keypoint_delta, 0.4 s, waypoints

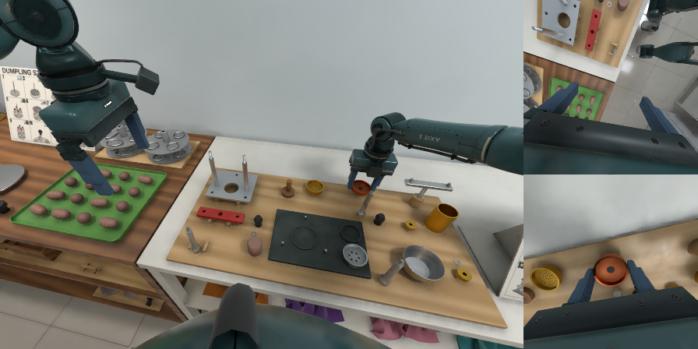R 310 484 469, 0 100 0, 98 0 -19, 57. L -235 237 286, 0 100 1, -8 1 -100, 110. Base. Camera 539, 0 68 73, 100 0 0

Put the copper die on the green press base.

R493418485509500498490500501 L500500500 B500500500
